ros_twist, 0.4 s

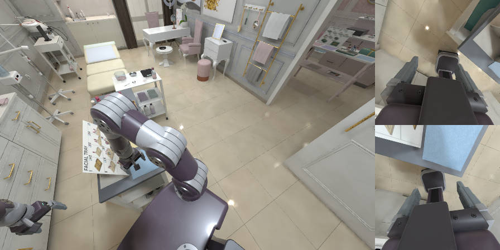R 393 -127 218, 0 0 -100, 0 -100 0, 94. L 529 265 204, 0 0 -100, 0 -100 0, 94. Base. Head -55 50. Camera -14 -62 925, 37 -53 -77, -82 -57 0

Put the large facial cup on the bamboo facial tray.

right_twist: {linear: {x: 0.000, y: 0.000, z: 0.000}, angular: {x: 0.00, y: 0.00, z: 0.00}}
right_gripper: {position: 0.094}
left_twist: {linear: {x: 0.000, y: 0.000, z: 0.000}, angular: {x: 0.00, y: 0.00, z: 0.00}}
left_gripper: {position: 0.094}
cmd_vel: {linear: {x: -0.040, y: -0.324}, angular: {z: 0.307}}
head: {pan: 0.00, tilt: 0.00}
